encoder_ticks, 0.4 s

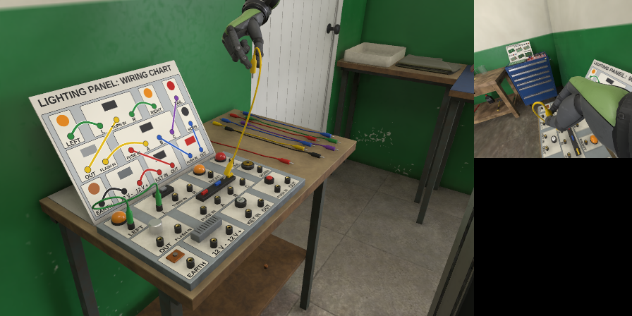R joints -44 98 96 39 118, 391 -333 1144, -18 69 -70, 96 27 1, 1, tips 16 35 124, 16 56 126, 6 45 63, -10 43 56. Torso joints 912. Camera 551 445 1332, -15 -87 -47, -99 16 1
1547,3163,3145,2494,3388,1,16,35,124,16,56,126,6,45,63,-10,43,56,912

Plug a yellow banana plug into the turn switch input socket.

1536,3165,3138,2506,3387,0,18,49,120,18,42,120,6,45,63,-10,43,56,912
